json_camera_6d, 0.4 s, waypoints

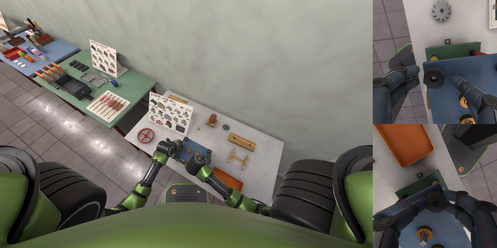R 102 278 842, 1 50 87, -80 53 -29, 24, tips 0 -20 146, 12 22 146, -12 20 147. L -60 198 893, 0 50 87, 68 -64 36, 50, tips 0 34 145, 12 -33 146, -12 -33 146. Base. Head 0 60. Camera 1094, 0 -50 -87
{"right": {"position": [0.102, 0.278, 0.842], "rotation": [0.604, 0.687, -0.403, -0.797, 0.530, -0.291], "gripper": 0.024, "thumb": [0.000, -0.020, 0.146], "index": [0.012, 0.022, 0.146], "middle": [-0.012, 0.020, 0.147]}, "left": {"position": [-0.060, 0.198, 0.893], "rotation": [-0.733, -0.588, 0.341, 0.680, -0.637, 0.363], "gripper": 0.050, "thumb": [0.000, 0.034, 0.145], "index": [0.012, -0.033, 0.146], "middle": [-0.012, -0.033, 0.146]}, "base": [0.000, 0.000, 0.000], "head": [-0.001, 1.046]}

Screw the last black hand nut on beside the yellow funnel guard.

{"right": {"position": [0.102, 0.278, 0.841], "rotation": [0.604, 0.687, -0.404, -0.797, 0.530, -0.290], "gripper": 0.023, "thumb": [0.000, -0.021, 0.146], "index": [0.012, 0.023, 0.146], "middle": [-0.012, 0.021, 0.147]}, "left": {"position": [-0.060, 0.198, 0.893], "rotation": [-0.733, -0.588, 0.341, 0.680, -0.637, 0.363], "gripper": 0.040, "thumb": [0.000, 0.029, 0.145], "index": [0.012, -0.027, 0.146], "middle": [-0.012, -0.028, 0.146]}, "base": [0.000, 0.000, 0.001], "head": [0.000, 1.046]}
